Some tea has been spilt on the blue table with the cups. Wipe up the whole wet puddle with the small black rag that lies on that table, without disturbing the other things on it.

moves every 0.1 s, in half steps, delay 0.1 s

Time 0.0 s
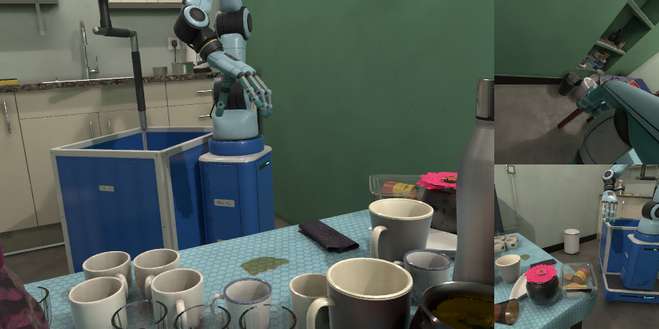C513 R497524531500600500593500462114t518487647i525624648m505625649r485625645l467623622e487399621

hold
R500500498
R503502495500502500500
R506504485500504500500
R511506474500506500500
R515506458500508500500
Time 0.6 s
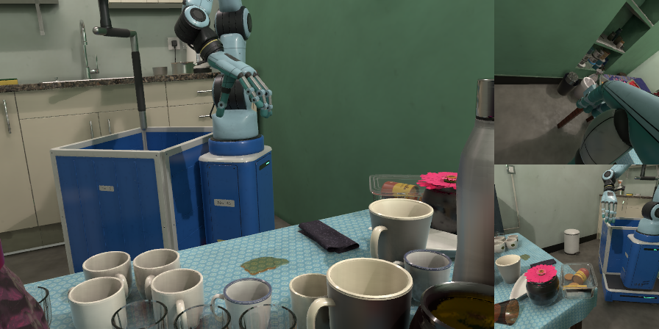C513 R497524530500600500592500461114t518487647i525624648m505625649r485625645l467623622e487399621

R520506445500512500500
R523508434500516500500
R527510424500518500500
R530514415498520500500
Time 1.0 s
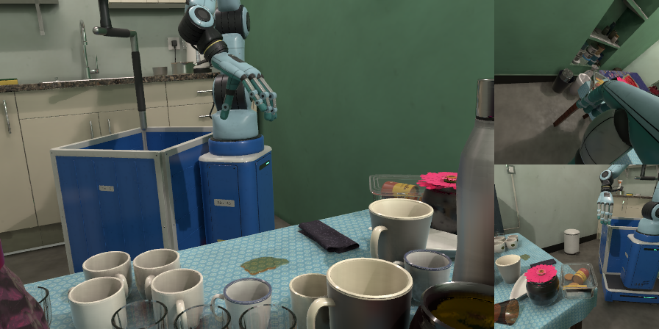C513 R500525521499600501589501455114t518487647i525624648m505625649r485625645l467623622e486400615

R536518406498522500500
R538520396498526500500
R540520390498528500500
R543520385498530500500
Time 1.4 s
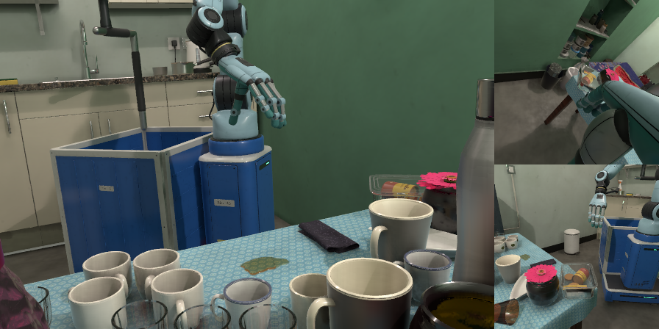C513 R506528507499600501583501445114t518487647i525624648m505625649r485625645l467623622e486401604

R544520381498530500500
R550520374496530499500
R551518371496530499500
R554518367496532499500
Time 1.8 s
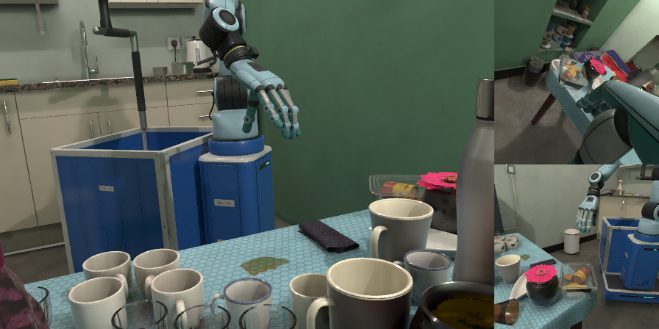C513 R513531488499600501573501432114t518487647i525624648m505625649r485625645l467623622e488404591

R552518367498532500500
R549518370498532500500
R546520373498530500500
R541518378496528499500
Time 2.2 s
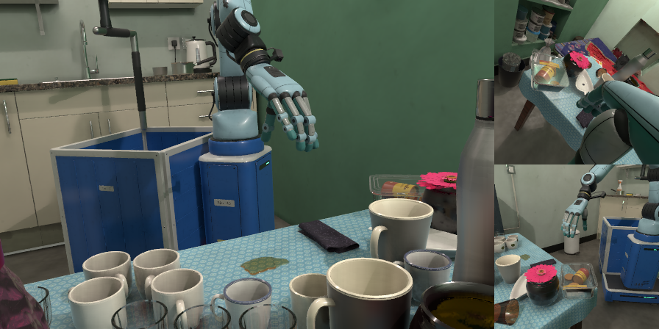C513 R521534468500600502561502421114t518487647i525624648m505625649r485625645l467623622e492409576

R539516386496528499500
R538512392496526501500
R536512400498524501500
R534512407498522501500
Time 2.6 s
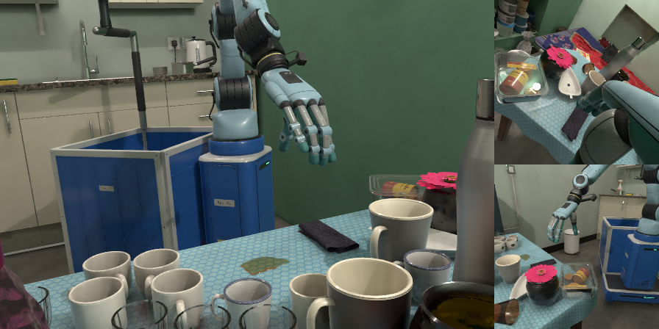C513 R527537450500600501549501413114t518487647i525624648m505625649r485625645l467623622e496415563

R529512419498520500500
R526510430498516500500
R521508441498514500500
R518504455498510500500
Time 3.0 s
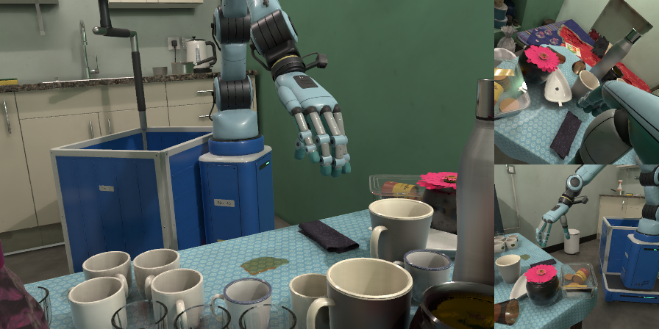C513 R531539438500600501539501408114t518487647i525624648m505625649r485625645l467623622e500420553

R514504468
R509502482498504500500
hold
hold
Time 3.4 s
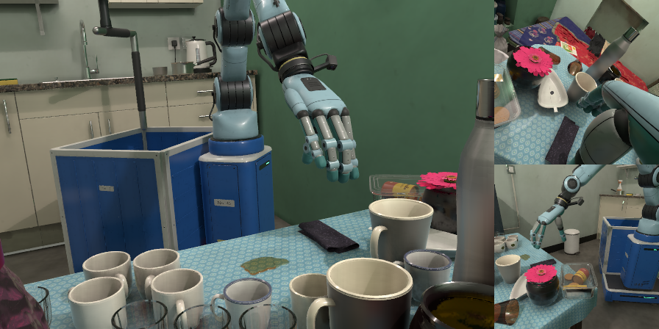C513 R534540433500600501536501407114t518487647i525624648m505625649r485625645l467623622e502423549

hold
hold
R498502500t500502501i500498501m500498500r500498500l500499501
R499506498t500505501i500495501m500494500r500495500l500496502
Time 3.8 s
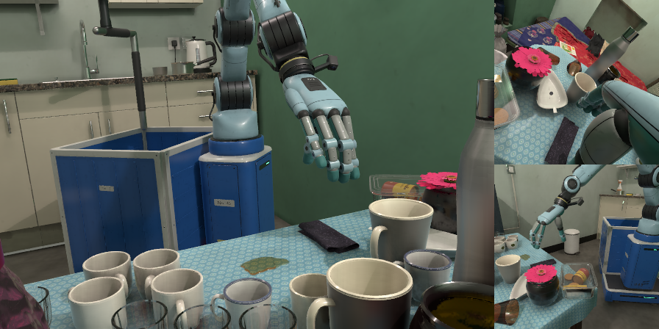C513 R534540432500600501535500407114t518487647i525624648m505625649r485625645l467623622e502423549

R497512495t500508501i500492501m500491500r500492500l500494503
R500518494t500510500i500491500m500490500r500490500l500493503
R499522489500502500500t500510500i500490500m500490500r500489500
R499528487t500510500i500490500m500490500r500489500l500496502
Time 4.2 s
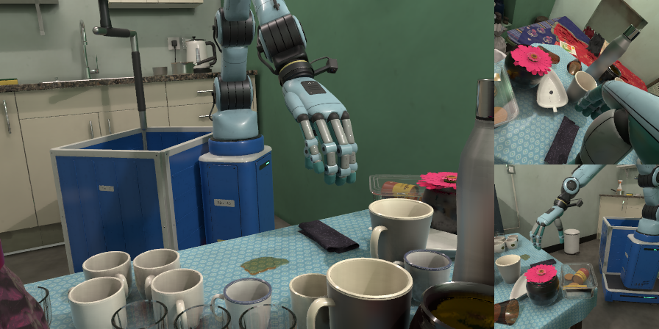C513 R533542432500600501535500406097t518498648i525613650m505614649r485614645l467615626e502424548

R498534485t500510500i500490500m500490500r500490500l501495503
R498538483500502500500t500511500i500490500m500490500r500490500l501492503
R497540481t500511500i500490500m500489500r500490500l501492502
R499542481500502500500t500506500i500498500m500498500r500495500l500493501
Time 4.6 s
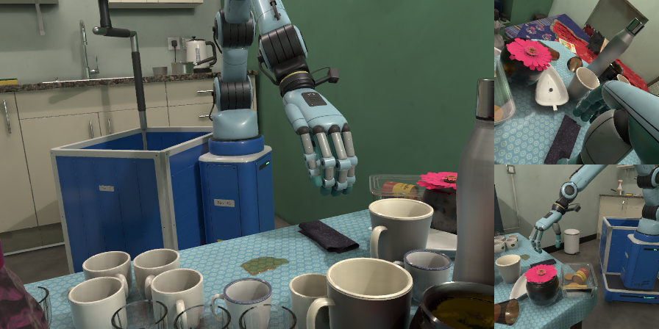C513 R533547429500600501534501406071t518511648i525599650m505600649r485600645l468605630e503427545

R497542481t500498500i500501500m500499500r500499500l499502499
R498540483498502500500t500499500i500498500m500498500r500499500l499503498
R498538483t500502500i500498500m500499500r500498500l499503498
R500534485498502500500t501515498i500493499m500497499l499499498
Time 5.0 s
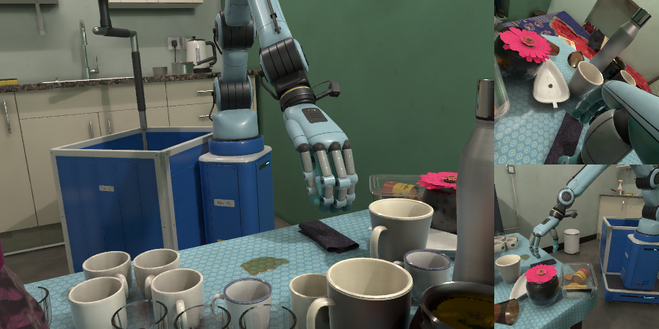C513 R533554426500600501534501406065t518514648i525596650m505596649r485597645l469599632e503432540

R500528485500502500500t500501500i500499500m500499500l499505498
R499524489t499498500m500499500l499500499
R498520491500502500500l499499499
R498512493l499498500
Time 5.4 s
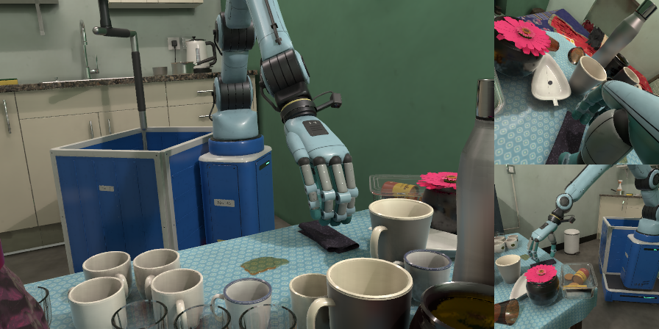C513 R533558424500600501533501406059t518518648i525595650m505595649r485595645l467600631e504435537

Rl500499499
hold
hold
R500502500
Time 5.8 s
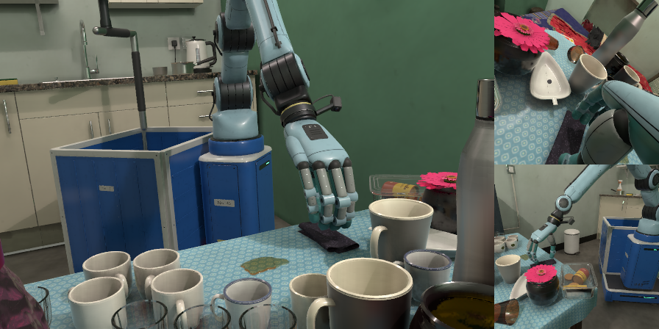C513 R532559423500600500532500405060t518517648i525595650m505595649r485595645l467598630e504436536

R500504500
R500508500
R500512500
R500516500
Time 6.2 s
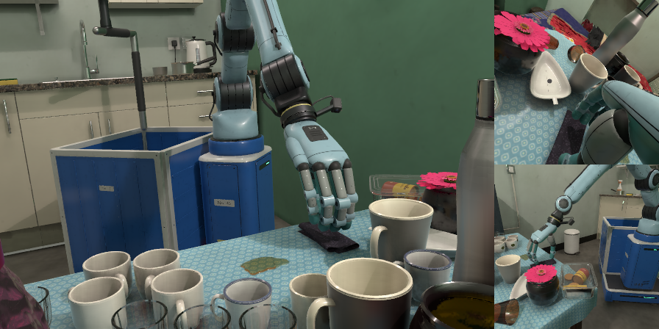C513 R532560423500600500532500405060t518517648i525595650m505595649r485595645l467598630e504437536

R500518500
R500520500
R500522500
R500520500
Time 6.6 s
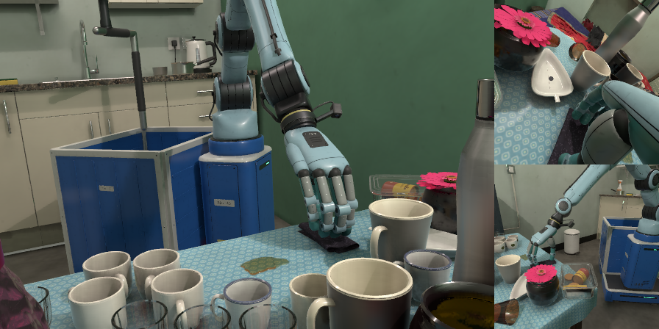C513 R532563423500600500532500405060t518517648i525595650m505595649r485595645l467598630e504438535

R500518500
R500512500
R500508500
R500504500
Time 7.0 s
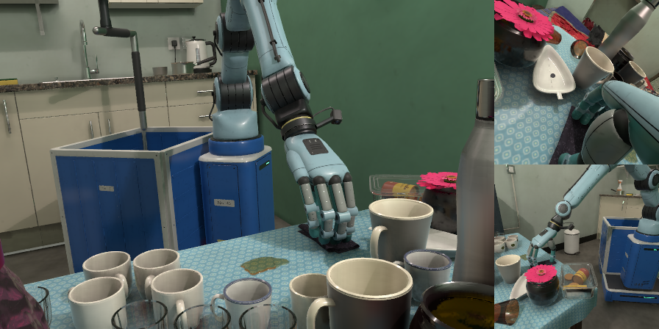C513 R532566423500600500532500405060t518517648i525595650m505595649r485595645l467598630e504440534

hold
hold
hold
R500502500
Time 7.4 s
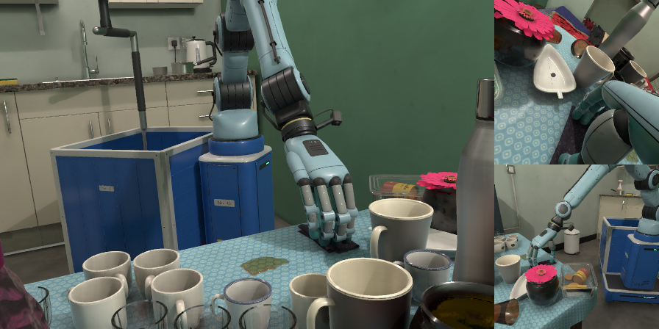C513 R532566423500600500532500405060t518517648i525595650m505595649r485595645l467598630e504440534

R500504500
R500506500
hold
R500506502
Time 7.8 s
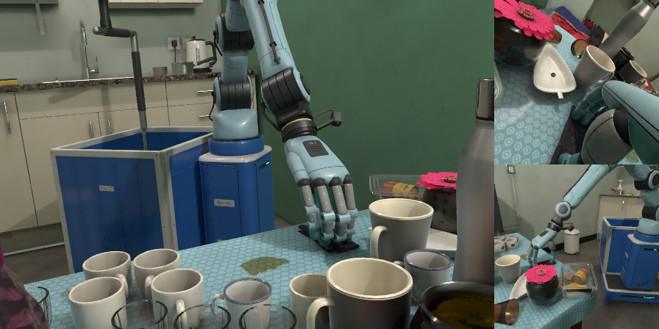C513 R532566423500600500532500405060t518517648i525595650m505595649r485595645l467598630e504440534

Ri500500499
hold
Rt501500500
hold
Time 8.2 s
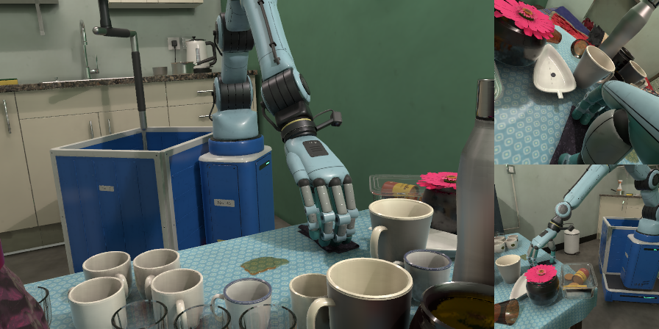C513 R532566423500600500532500405060t518517648i525594649m505595649r485595645l467598630e504440534

Rm500500501
Rt500502501i500498501m500499501r500498500l500497500
Rt500505500i500495500m500495500r500495500l500493500
Ri500495500r500495500
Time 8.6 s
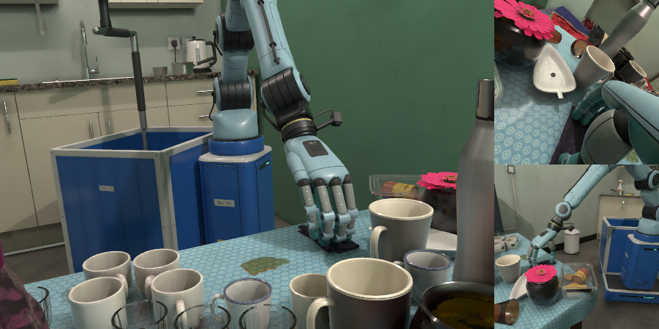C513 R532566423500600500532500405059t518517648i525594649m505594649r485594645l467596630e504440534

Rt500505500i500495500m500495500r500495500l500494500
Rt500504500i500496500m500495500r500495500l500494500
Rt500504500i500496500r500495500l500494500
Rt500505500i500495500m500495500r500495500l500494500
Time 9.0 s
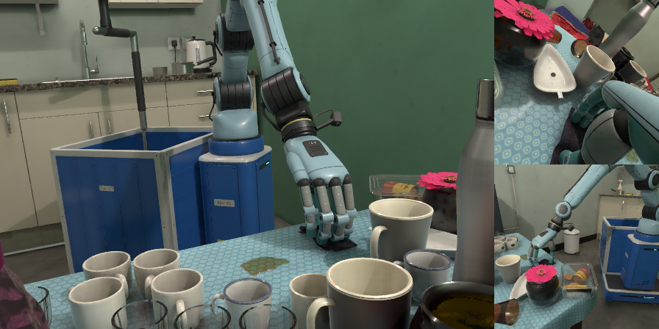C513 R532566423500600500532500405048t518522648i525587649m505587649r485587645l467587630e504440534

Rm500496500r500495500l500495500
Rt500505500i500496500m500496500r500495500l500495500
Rt500505500i500496500m500496500r500495500l500495500
Rt500506500i500496500m500496500r500495500l500495500
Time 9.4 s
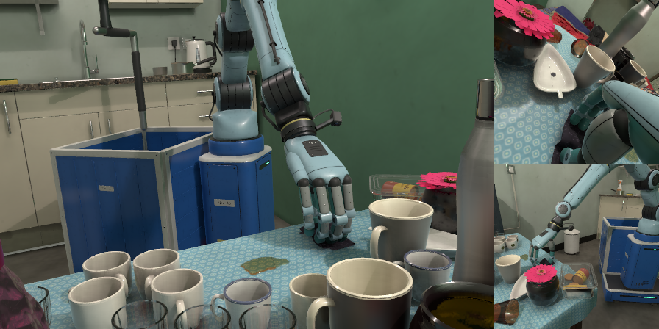C513 R532566423500600500532500405038t517526648i525582649m505582649r485580645l467580630e504440534

Rt501506500i500496500m500496500r500495500l500495500
Rt501506500i500495500m500496500r500495500l500495500
Rt501506500i500495500m500496500r500495500l500496500
Rt500506500i500495500m500496501r500495500l501496500
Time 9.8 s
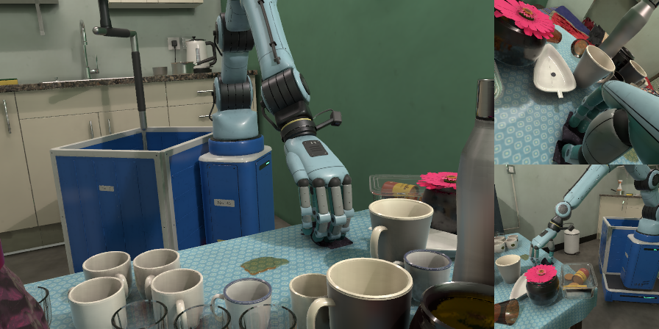C513 R532566423500600500532500405027t518532648i525576649m505577649r485574645l467574630e504440534

Rt500506500i500495500m500496501r500495500l501496500
Rt500506500i500495500m500495500r500495500l500496500
Rt500506500i500495500m500495500r500495500l500496500
Rt500506500i500495500m500495500r500495500l500496500
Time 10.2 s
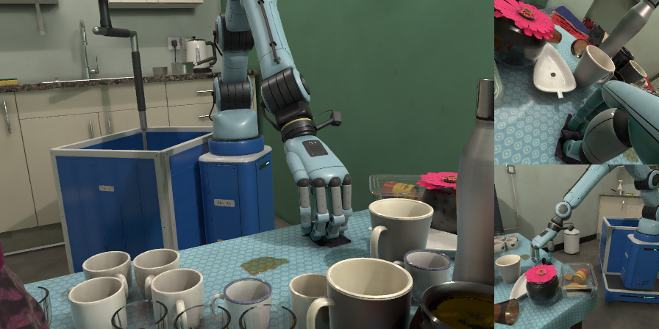C513 R532566423500600500532500405014t517538648i525570649m505571649r485568645l467569630e504440534

Rt500506500i500495500m500495500r500495500l500496500
Rt500506500i500494500m500495500r500495500l500496500
Rt501507500i500494500m500495500r500495500l500495500
Rt501507499i500494499m500495500r500495500l500496500
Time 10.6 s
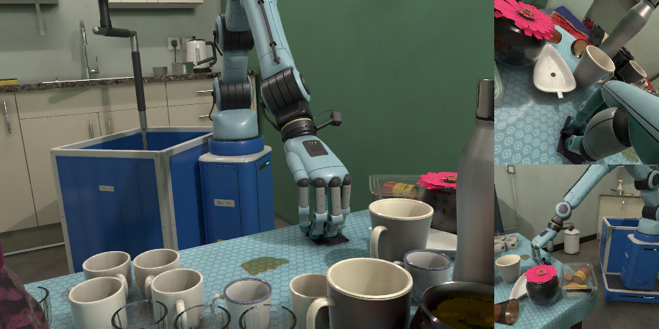C513 R532566423500600500532500405002t517545649i525564650m505564649r485561645l467563630e504440534

Rt501508499i500494499m500495500
Rt501503499m500494500
Rt502515495i499492497m500497498
Rt503527490i498485494m500494496
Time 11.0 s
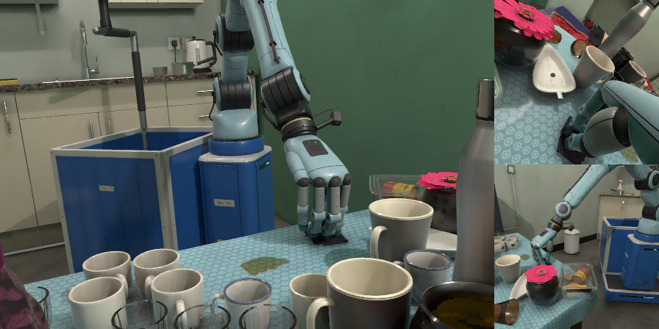C513 R532566423500600500532500405000t518544650i525562650m505560650r485557645l467560630e504440534

Rt504537485i498481492m501492495
hold
Rt504534485
hold
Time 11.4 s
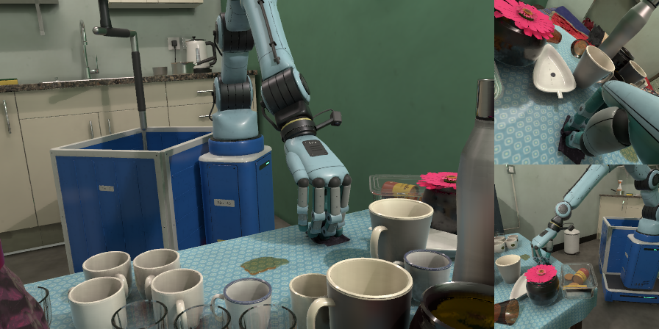C513 R532566423500600500532500405000t518548649i529562650m506562650r485557645l467560630e504440534

hold
hold
hold
hold
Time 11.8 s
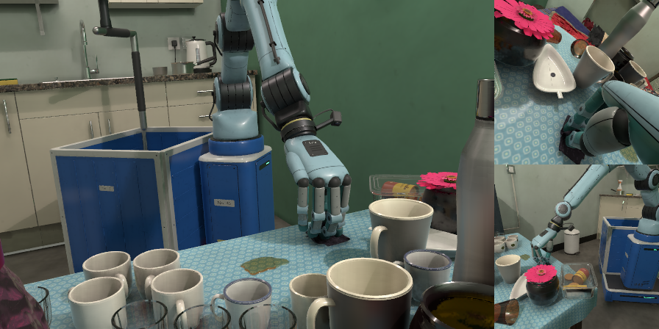C513 R532566423500600500532500405000t518548649i529561650m506562650r485557645l467560630e504440534

hold
hold
hold
R502506500
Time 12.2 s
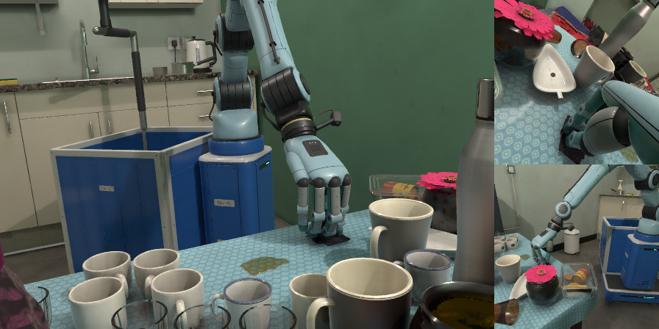C513 R532566423500600500532500405000t518548649i529561650m506562650r485557645l467560630e504440534

hold
hold
hold
R500506500
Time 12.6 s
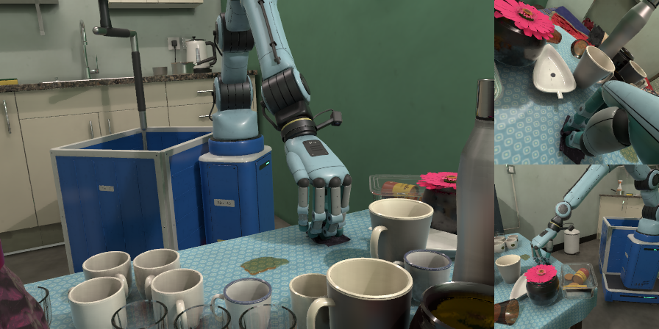C513 R532566423500600500532500405000t518548649i529561650m506562650r485557645l467560630e504440534

hold
hold
hold
R500504500
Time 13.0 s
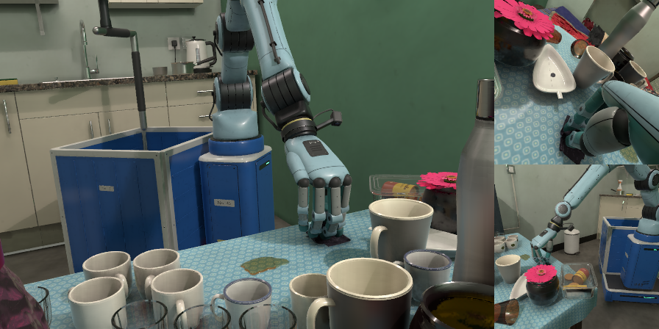C513 R532566423500600500532500405000t518548649i529561650m506562650r485557645l467560630e504440534

hold
hold
hold
R500504502
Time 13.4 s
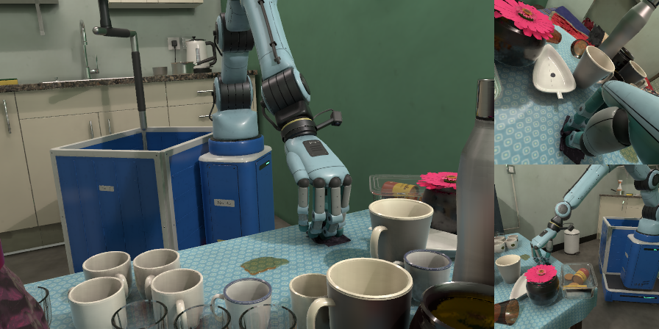C513 R532566423500600500532500405000t518548649i529561650m506562650r485557645l467560630e504440534

hold
hold
hold
hold
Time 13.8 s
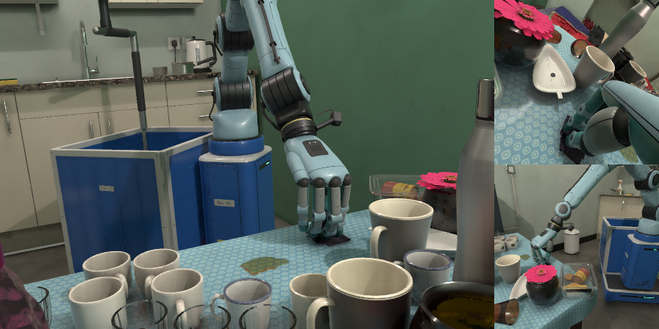C513 R532566423500600500532500405000t518548649i529561650m506562650r485557645l467560630e504440534

hold
hold
hold
hold
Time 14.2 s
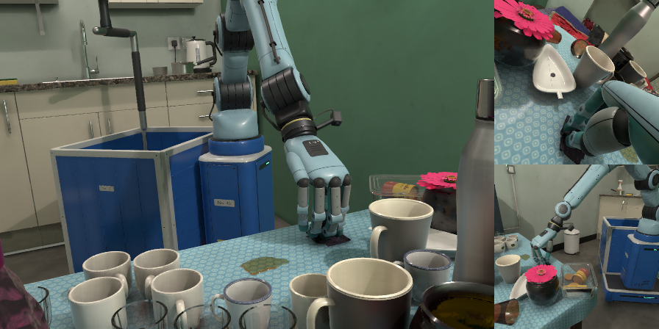C513 R532566423500600500532500405000t518548649i529561650m506562650r485557645l467560630e504440534

hold
hold
R498498500
R498492500
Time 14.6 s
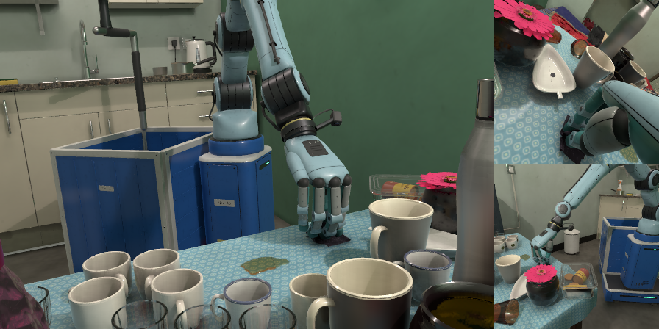C513 R532566423500600500532500405000t518548649i529561650m506562650r485557645l467560630e504440534

R497488497
R494486492
R491486485
R487488478
